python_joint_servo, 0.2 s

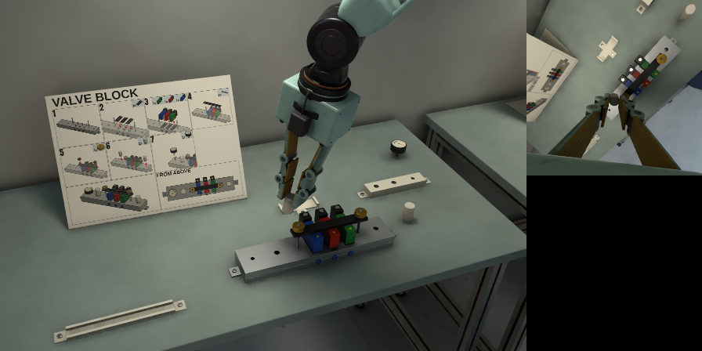R joints 40 24 116 0 30 -72, 569 -452 167, 14 -12 -98, -52 84 -17, 23. Torso joints 24. Camera 928 338 823, -28 -76 -58, -94 34 1
arm.servo_j([0.697, 0.415, 2.020, -0.006, 0.527, -1.254])
arm.gripper.move(0.023)
torso.move(0.024)

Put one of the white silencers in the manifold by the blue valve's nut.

arm.servo_j([0.683, 0.443, 1.958, 0.014, 0.623, -1.404])
arm.gripper.move(0.000)
